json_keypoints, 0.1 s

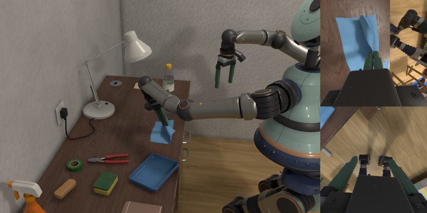R 408 49 230, 0 0 -100, 0 -100 0, 80. L 506 323 54, -29 -29 -91, -66 -63 41, 2. Camera -561 1172 950, 68 -52 -51, -60 -80 1
{"right": {"points": [407.6, 49.3, 349.5, 407.7, 99.3, 229.5, 407.7, -0.7, 229.5]}, "left": {"points": [541.3, 357.1, 163.0, 498.7, 315.7, 58.1, 513.3, 329.8, 49.0]}}

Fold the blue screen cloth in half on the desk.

{"right": {"points": [407.7, 49.1, 349.5, 407.7, 99.2, 229.5, 407.7, -0.8, 229.5]}, "left": {"points": [553.0, 369.9, 168.7, 513.0, 332.8, 61.4, 526.2, 345.7, 53.8]}}
